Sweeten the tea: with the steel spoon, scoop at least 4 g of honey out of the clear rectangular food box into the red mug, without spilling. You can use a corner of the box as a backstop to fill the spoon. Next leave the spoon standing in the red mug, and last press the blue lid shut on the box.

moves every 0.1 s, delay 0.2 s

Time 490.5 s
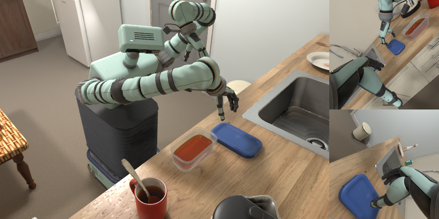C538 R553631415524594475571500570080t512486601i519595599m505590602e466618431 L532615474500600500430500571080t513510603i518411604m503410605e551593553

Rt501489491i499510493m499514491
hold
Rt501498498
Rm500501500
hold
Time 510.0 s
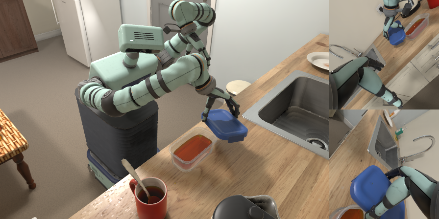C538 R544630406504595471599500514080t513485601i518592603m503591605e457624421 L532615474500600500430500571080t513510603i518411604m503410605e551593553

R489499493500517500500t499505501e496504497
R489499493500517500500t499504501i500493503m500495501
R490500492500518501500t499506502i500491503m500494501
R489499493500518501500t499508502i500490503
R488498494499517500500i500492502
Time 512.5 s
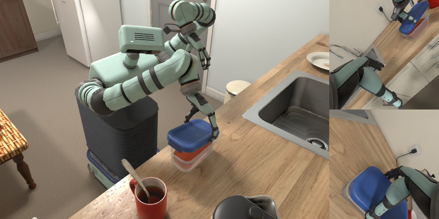C538 R527630393488598486570498428080t513486601i518591603m504591605e450622418 L532615474500600500430500571080t513510603i518411604m503410605e551593553

R498493500505500493500
R499494501504500494500
R499496501502500496500t499511502i499490503
R499498501i499491503m500493501
Rt499509502
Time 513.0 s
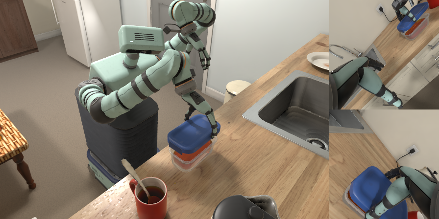C538 R527627393501600493570495429080t513486602i518591603m504591605e449627416 L532615474500600500430500571080t513510603i518411604m503410605e551593553

Ri500490503m500491501
Rt499507501
Rm500492501
Rt499509502m500492501
R500498501t499511502i500488503m500490501
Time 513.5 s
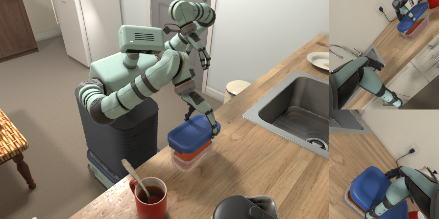C538 R527627393501600493570495428080t513487602i518592603m503592604e450627416 L532615474500600500430500571080t513510603i518411604m503410605e551593553

Rt499514503i500487504
Rt499515503i499487504
Rt499516503i499486504m501489502
hold
Rt499515503i500487504m501490502
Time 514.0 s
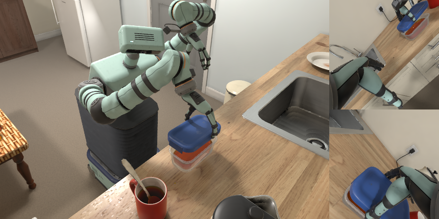C538 R528627393501600493570495428080t513486601i518591603m503591604e450627416 L532615474500600500430500571080t513510603i518411604m503410605e551593553

Rm500490501
hold
Rt499512503i499490503m500491501
Rt499511502i499491502
Rt499510502i499492502m500492501
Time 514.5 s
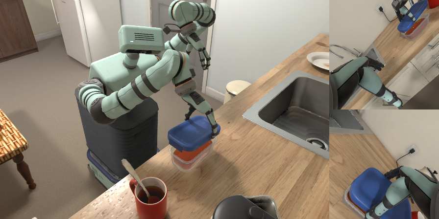C538 R528627393501600493570495428080t513486601i518591604m504591605e450627416 L532615474500600500430500571080t513510603i518411604m503410605e551593553

Rt499509502
Rt498509502i500490503
Rt498511502i500489503m500491501
Rt499512502m501490501
Ri500489503
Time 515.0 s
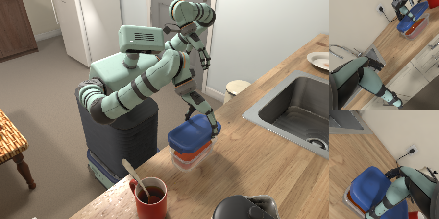C538 R528627393501600493570495428080t513486601i518592603m503592605e450627416 L532615474500600500430500571080t513510603i518411604m503410605e551593553

Rt499512503i500488504
Rt499513503i499487504
Rt499515503m500489502
R500503500t499515503 L500503500
R502513499501500501500t499514503i499489503m500491501e508517497 L502511499501500501500e504511496
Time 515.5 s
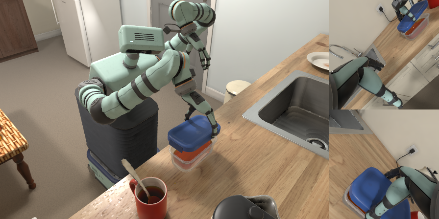C538 R528627393501600493570494428080t513486601i518591603m504591605e450627416 L532615474500600500430500571080t513510603i518411604m503410605e551593553

R502520499t499512503i500490503e509525494 L502518498e509524491
R501519499t499510502i500491503m500491501e506524492 L501518499e513532486
R498507502m500492501e503514495 L499509502e510526488
R495494505499500499500t499509502i500492502 L495498505499500499500e505512493
R495491505t499508501 L494493505
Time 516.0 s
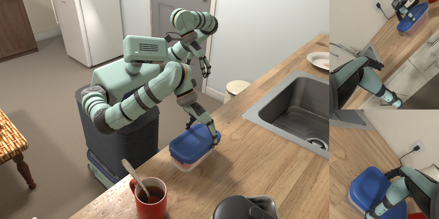C538 R528636392499600494570496428080t513487602i518592603m504592605e452637413 L533624473499600501430499571080t513510603i518411604m503410605e555604549

Rt499507501i500492502
Rt499508502i499491503
Rt499513503i499487504m500489502 L502501499500500500500
R501500500t499517503i499486504m500488501 L501500500
R499500501501500499500m500489501
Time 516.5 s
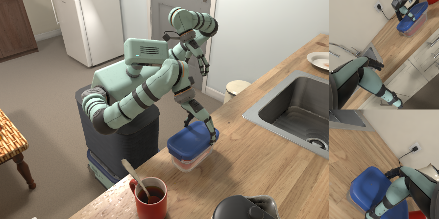C538 R528635393500600494570495428080t513486601i518591603m503591605e451636413 L532623473500600500430500571080t513510603i518411604m503410605e555604549

R499501501502500499500t499515503i500488503m500490501 L498498502
R499503501503500499500t499513503i500489503
R500503501t499512502i500490503
R500501500501500499500t501493499i500508498m500507499
hold
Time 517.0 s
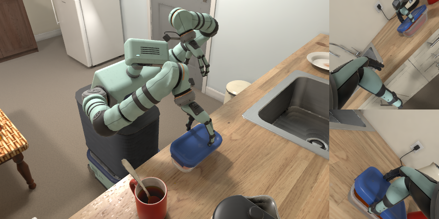C538 R528636393502600497570497428071t512498604i517581606m503582606e451638412 L532623474500600500430500571080t513510603i518411604m503410605e555604549

Rm500507499
hold
hold
R499499501t500499500
hold
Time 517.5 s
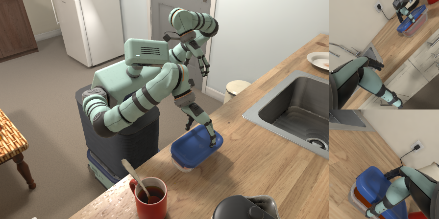C538 R528636393502600497569496428080t513489603i517590604m503590605e451638412 L532623474500600500430500571080t513510603i518411604m503410605e555604549

hold
hold
R499498501t500498499i500502499m500502499
R499497500501500501500t500492496i500508496m500508496
R498498494503500503500t500488493i500514492m500510493
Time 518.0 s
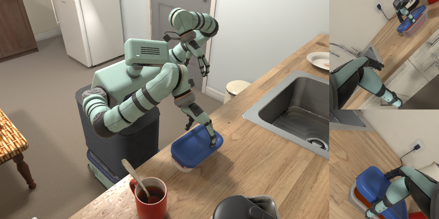C538 R528636393502600497569496428080t513488603i517590604m503591605e451638412 L532623474500600500430500571080t513510603i518411604m503410605e555604549

R497499488504501504500t500489493i500511492m500510493
R496501487505501505500t498493495m500507495
R496503489505501506500t500497498
R496504494504501505500t500499499e506493504
R497505498503500504500e503496503
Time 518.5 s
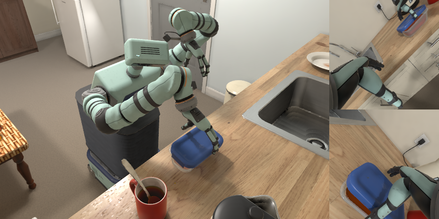C538 R526637387494600506568509427080t512475595i517603595m503603597e454635414 L532623474500600500430500571080t513510603i518411604m503410605e555604549

R498503499502500502500
hold
hold
hold
R498498501502501501500
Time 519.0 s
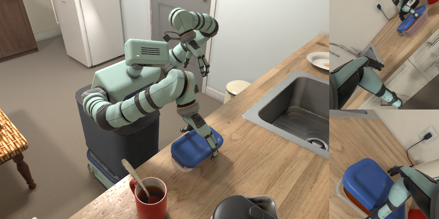C538 R525639387490599510568514428080t513475595i518603595m503604596e454634415 L532623474500600500430500571080t513510603i518411604m503410605e555604549

R498498502503502502500
R499498502502501502500
hold
hold
hold
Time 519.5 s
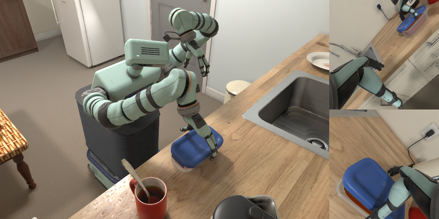C538 R525639387488598513566518427080t513475595i518603595m503604596e455632416 L532623474500600500430500571080t513510603i518411604m503410605e555604549

Rt500505503i500496503m500495504
Rt500511507i500490507m500489507
Rt500511507i500489507m500488508
Ri500490506m500495503
Rt500501501i501500500m500497502
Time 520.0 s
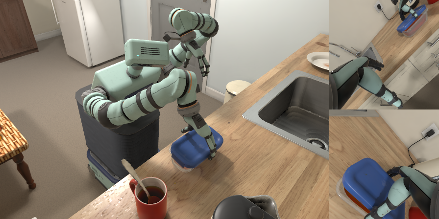C538 R525639387488598513566518427080t513483601i518595601m503594603e455632416 L532623474500600500430500571080t513510603i518411604m503410605e555604549

Rt500509502i500487505m500490502
Rt501519504i499480506m500486502
Rt501524504i499478506m500486502
Rt500523504
Rt500527504i500477505m500487501
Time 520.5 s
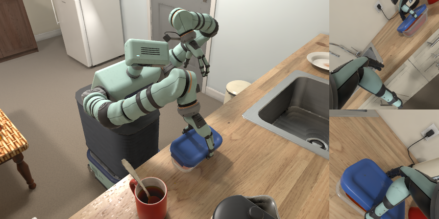C538 R525639387488598513566517427080t513486601i517592603m503591604e455632416 L532623474500600500430500571080t513510603i518411604m503410605e555605549

Rt500528504i500476506m501486501
hold
Rt500528504
R499501503500500500500t499527504i499476506
R498500504498499499500t499526504i499477506m500487501
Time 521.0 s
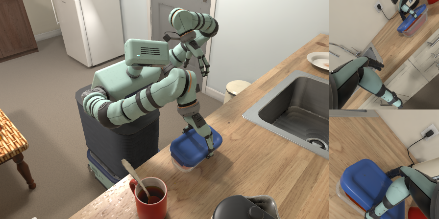C538 R525639387489599513566517427080t513486601i518593603m504591605e455632416 L532623474500600500430500571080t513510603i518411604m503410605e555605549

R497500504497498498500t500524504i499478506
R497500505497498498500t500522503i499480505m500488501
R496499505497498498500t499520503i500481505m500489501
R496500505497499498500t499518503i500482505
R496500505497499498500t499515502i500483505
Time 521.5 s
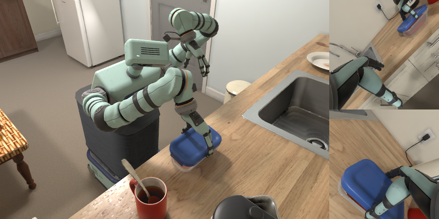C538 R524639388493600506569510428080t513487602i517594602m503592604e451634413 L532623474500600500430500571080t513510603i518411604m503410605e555605549

R497500505497499497500t499514502i500484505m501489501
Rt499513502
R498501502t499511502i500485505m500489501
Rt499510502
Ri500486505
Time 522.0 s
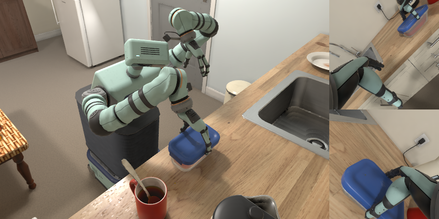C538 R523638389496600503570505428080t513487602i518594602m504593604e448636412 L532623474500600500430500571080t513510603i518411604m503410605e555605549

Rt499510502
R499501502499500499500m500490502
R498501503497500497500
R497502503496500496500t499512502i500485505e498514494
R497503502496500496500e501519494
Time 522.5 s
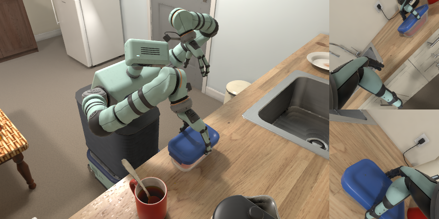C538 R523639390498600502570503428080t513487602i518594602m503592605e447637411 L532623474500600500430500571080t513510603i518411604m503410605e555605549

R498503502496500497500
R499503501497500497500i499486505
R499503501498499498500
R499503500
R499504499t499513503i500484505m501489501
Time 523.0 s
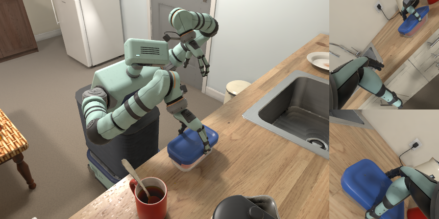C538 R523640390505600494570492429080t513487602i518594602m503592605e445644408 L532622474500600500430500571080t513510603i518411604m503410605e555604549

R499505499t499515503i500482506
Rt499517504
Rt499519504m500489501
R500504500i499482505
hold
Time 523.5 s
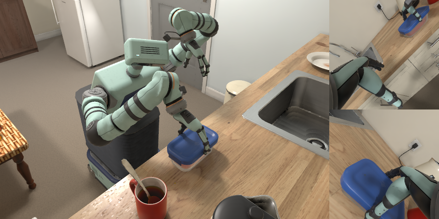C538 R523640390505600494570492429080t513486601i518593603m504591605e445645408 L532623474500600500430500571080t513510603i518411604m503410605e555604549

R499504500
Rt499509502i500491503m500495501
Rt500499500i500499500m500499500
Rt500498499i500501500m500500499
Rt500498498m500500499
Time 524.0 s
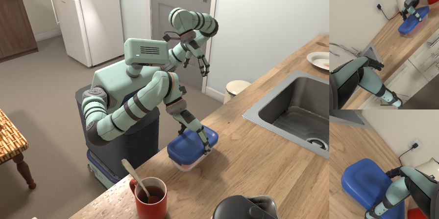C538 R522641390505600494570492429080t513486602i518595602m504593604e445645408 L532623474500600500430500571080t513510603i518411604m503410605e555604549

Rt500498498i500501499m500501499
Rt499498499i500501499m500503499
Rt501493496i500508494m500508495
Rt499493495i500506495
Rt499494495i500503498
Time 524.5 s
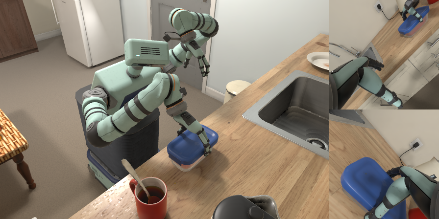C538 R522642389504600495570493429080t514478598i518600598m504598601e445645408 L532622474500600500430500571080t513510603i518411604m503410605e555604549

Rt499500499i500499500
R500496501
R500491502
R500485502500501500500t500502501
R499481502t500501501
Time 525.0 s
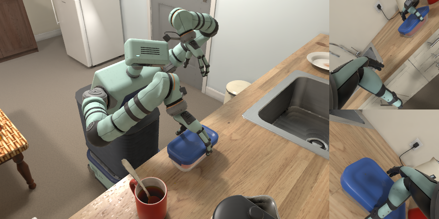C538 R523640389504600495570493429080t513477596i518600597m504601598e446644408 L532622474500600500430500571080t513510603i518411604m503410605e555604549

R499481502501500501500
R499485502502500502500
R500490502
R500495502500500501500
hold
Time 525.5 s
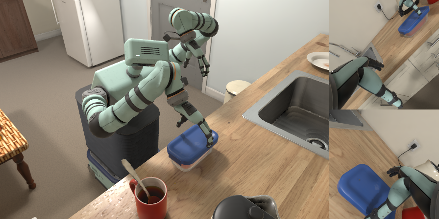C538 R523632390502600497570496428080t513478597i518600597m504601598e448637411 L532622474500600500430500571080t513510603i518411604m503410605e555604549

hold
R499501500t500502501i500499501m500497502
R499503500t500508505i500493505m500492505
R499504500t500512507i500489507m500488507
R499504500i500488506m500488504
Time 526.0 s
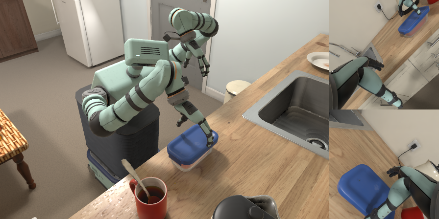C538 R522633390502600497570497428080t513480598i518599598m504598601e448637411 L532622474500600500430500571080t513510603i518411604m503410605e555604549

R499504501t500507503i500487504m500488502
R498504502t500509502i500489502m500489501
R499504502500500499500t500511501i500492501m500487500
R500505501t500510500i500490500m500488500
R499506501t500512500i500488500m500488500
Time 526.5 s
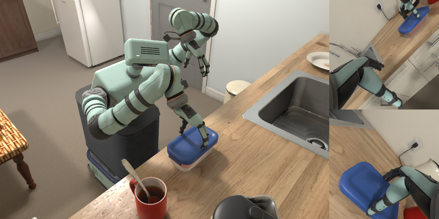C538 R522636390503600497570496428071t512495604i518580605m504579605e447640410 L532622474500600500430500571080t513510603i518411604m503410605e555604549

R500508500t501514501i500488500m500488500
R501510498t501514500i500488500m499488500
R502512497t501514501i500489500m499495500
R502512497t501502501i500495500m500495500
Rt502504501i499500500m500499500
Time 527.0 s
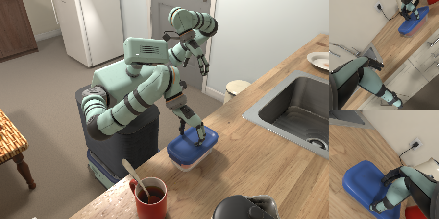C538 R521637391502600498570497428048t511501604i518562605m503561605e447641409 L531622474500600499430501571080t513510603i518411604m503410605e555604549

Rt502516501i500494499m500496499
Rt503528498i500487497m500493498
Rt504537495i500482495m500491497
Ri499488496
Rt504531495i499495498
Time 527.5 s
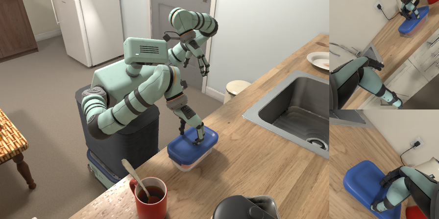C538 R521637391501600499570499428033t511505604i518549603m503554603e447641410 L531622474500600499430500571080t513510603i518411604m503410605e555605548

Rt503516497i499500500m501500500
Rt501490505i501515505m500508503
Rt501486505i501518505
R500505499t502484506i502516504m500507503
R499501501t502482505i501514503m500505502
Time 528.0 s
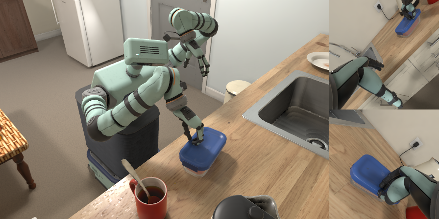C538 R522638390503600497570496428010t512531601i517551604m504555604e447642409 L532622474500600499430500571080t513510603i518411604m503410605e555605548

R497494503t502480504i501511502m500504502
R497487504t503481502m500502501
R497480503t500496500i500499500m500500499
R498480503t499506499i499495499m500499499
R499487501t499508499i499494499m500499499
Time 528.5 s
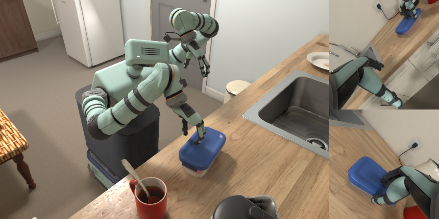C538 R521633391503600497570496428038t514511606i518565607m504560606e447637411 L532623473500600500430500571080t513510603i518411604m503410605e555604549

Rt499506499
hold
hold
hold
R503500500500498501500t500494500i500506500m500506500
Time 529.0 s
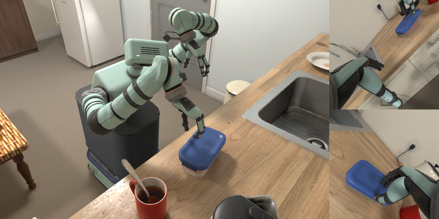C538 R521630391503600497569496428027t513519605i517559606m504559605e447635412 L532622474500600500430500571080t513510603i518411604m503410605e555604549

R507502498500495501500t500489500i500511500m500511500
R508503496501495500500t500484500i500516500m500516500
R508503496501495500500t500482500i500517500m500517500
R508503497500495501500t500483499i500517499m500518500e507500503
R507502496500495501500t500482496i500517496m500518498e506499503
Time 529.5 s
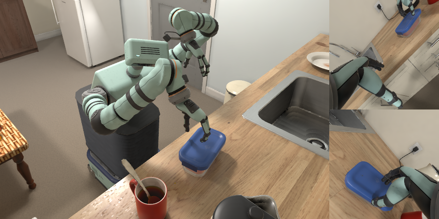C538 R525631389502600499575498434059t512504605i518576606m504575605e450636413 L532622474500600500430500571080t513510603i518411604m503410605e555604549

R507501496500495500500t500483494i500517493m500516495e506499503
R507502497500495500500t501482491i500515491m500517491
R506500498500495500500t500487493i500512493
R506501498500496501500t498493495
R504501499500497500500t500497497
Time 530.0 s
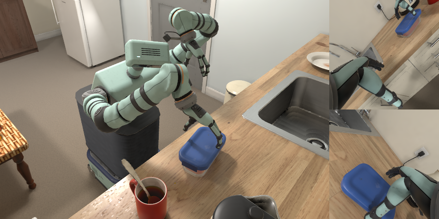C538 R529633387500600499581499441080t513477597i518600597m503602598e453634414 L532622474500600500430500571080t513510603i518411604m503410605e555605549

R501500501500499500500t500499499i500501499
hold
hold
R498506501
R498514501
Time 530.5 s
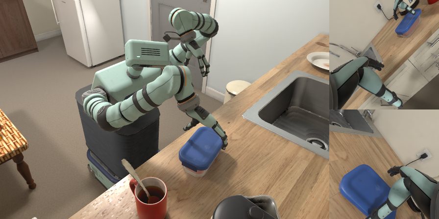C538 R530633386500600499582500443080t512475595i518604595m503604596e454634415 L532622474500600500430500571080t513510603i518411604m503410605e555605549

R498517501
R497516501
R496511503
R495505504
R495501505
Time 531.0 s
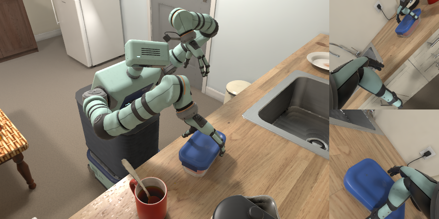C538 R529641387500600499582499443080t512475595i518604595m503604596e450641411 L532623474500600500430500571080t513510603i518411604m503410605e555605549

R495500505
R494499504
R494498503
R496498503i500498501
Ri500498502
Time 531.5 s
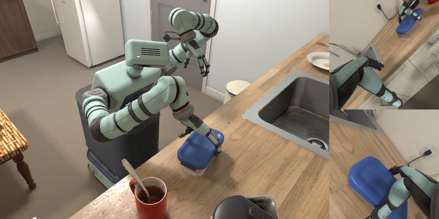C538 R526642388500600499582499443080t512475595i518605594m504604596e448642409 L532623474500600500430500571080t513510603i518411604m503410605e555605549

Ri500498502
hold
Ri500497502
hold
Ri500496501
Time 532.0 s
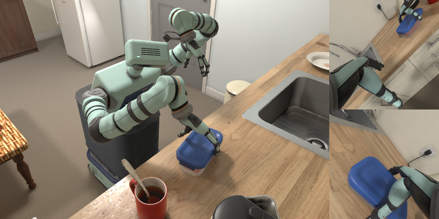C538 R526642389500600499582500443080t512475595i518605595m504604596e447642409 L532623474500600500430500571080t513510603i518411604m503410605e555605549

R502499499
R505500497i500497501
R506500497
R507499497i500502500
R507498497i500502499
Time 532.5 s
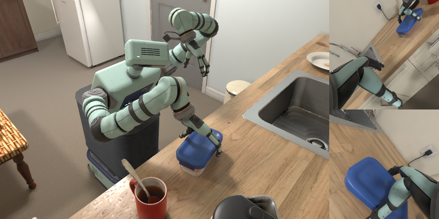C538 R528642387500600499582500443080t512475595i518601596m504604596e449642410 L532623474500600500430500571080t513510603i518411604m503410605e555605549

R506498497
hold
hold
hold
R497497502t501500500
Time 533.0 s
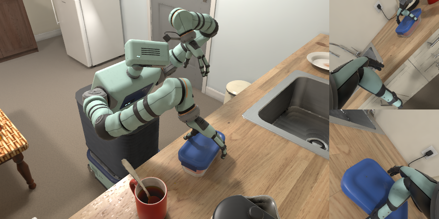C538 R531642386500600499582500443080t512475595i518603595m504604596e452641411 L532623474500600500430500571080t513510603i518411604m503410605e555605549

R494492504
R495478504
R496464504
R494459507
R489460511
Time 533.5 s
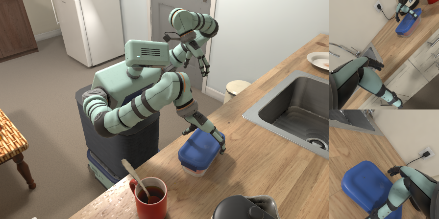C538 R529634387500600499582500443080t513475595i518603595m504604596e453635414 L532623473500600500430500571080t513510603i518411604m503410605e555605549

R481463516
R475467521t499500500e484480504
R475471521
R478474520
R484483515
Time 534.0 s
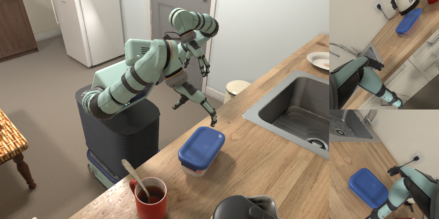C538 R518613397500600499582499443080t513475595i518603595m504604596e447622419 L532622474500600500430500571080t513510603i518411604m503410605e555604549

R490489510
R495494505
hold
hold
hold
